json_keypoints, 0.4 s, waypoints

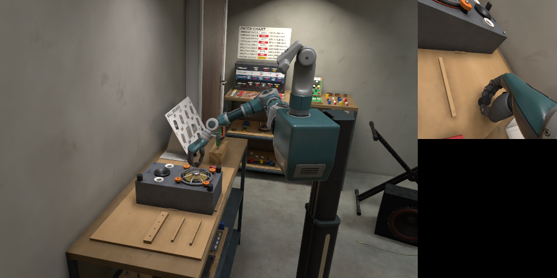R 381 -507 47, 0 0 -100, 93 37 0, 16, tips 15 30 124, 24 61 125, 6 61 125, -10 40 61, -21 39 55. Base. Camera 469 1100 836, -9 -92 -37, -100 8 2
{"arm": {"points": [381.6, -506.4, 166.6, 364.8, -513.4, 46.6, 398.1, -500.0, 46.5], "thumb": [15.0, 30.3, 123.8], "index": [24.1, 61.3, 124.9], "middle": [6.3, 61.1, 125.1], "ring": [-9.8, 39.9, 61.0], "little": [-20.9, 39.3, 55.0]}, "base": [0.0, 0.0, 0.000]}

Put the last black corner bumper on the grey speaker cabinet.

{"arm": {"points": [380.8, -506.9, 178.6, 371.5, -510.7, 58.5, 391.4, -502.7, 58.6], "thumb": [17.0, 45.4, 119.4], "index": [22.6, 52.9, 122.3], "middle": [6.0, 53.5, 122.1], "ring": [-9.8, 41.5, 56.3], "little": [-21.4, 41.2, 50.9]}, "base": [0.0, -0.4, 0.000]}
